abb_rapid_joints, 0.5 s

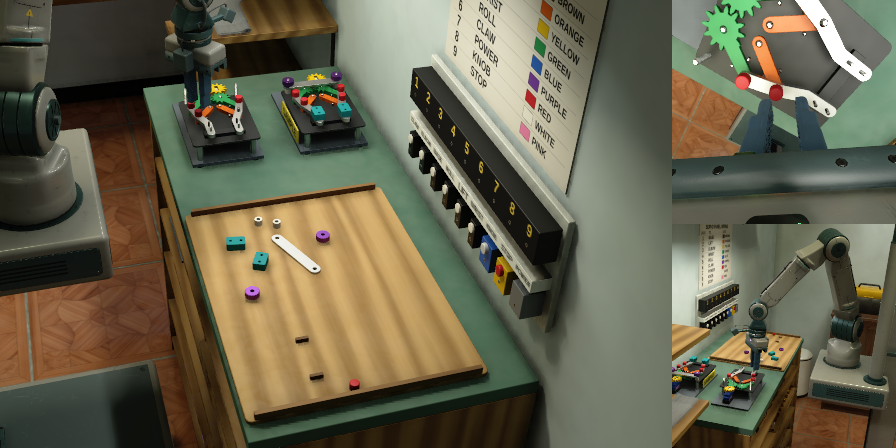R joints -70 24 -40 124 24 38 -25, 385 236 110, 1 0 -100, 63 -78 1, 21. Torso joints 480. Base. Camera 127 -1375 1038, 26 76 -60, 95 -30 3
MoveAbsJ [-69.8,24.4,-39.5,124.5,24.5,38.2,-25.3], vmax, fine, tool0;
g_MoveTo 20.8;
Set_torso [480.0];
Set_base [0.0,0.0,0.0];

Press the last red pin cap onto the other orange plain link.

MoveAbsJ [-54.7,17.7,-41.8,131.7,20.6,36.2,-50.4], vmax, fine, tool0;
g_MoveTo 23.8;
Set_base [0.0,0.1,0.0];
